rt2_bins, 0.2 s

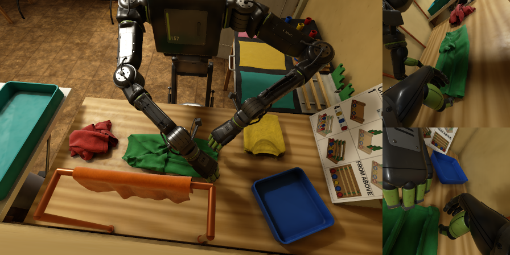R 577 128 77, -1 0 -100, 40 92 0, 35, tips 15 22 124, 21 72 125, 4 72 125, -12 73 121, -28 75 109. L 444 174 72, 0 0 -100, -52 86 0, 35, tips 15 -22 124, 21 -72 125, 4 -72 125, -13 -73 121, -27 -75 110. Base. Camera 830 92 812, -51 -5 -86, -10 100 0

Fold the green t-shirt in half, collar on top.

0 128 147 116 127 127 142 161 128 128 128 128 128 128 128 128 128 128 128 128 128 128 128 126 126 119 128 128 113 162 128 128 128 128 128 128 128 128 128 128 128 128 128 128 128 128 128 128
